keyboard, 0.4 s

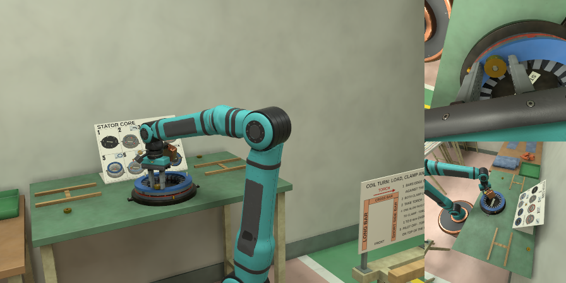R -249 563 1572, 0 100 -1, -89 1 46, 39. Base. Camera 641, -1 24 97, 100 5 0

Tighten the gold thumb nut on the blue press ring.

> q47
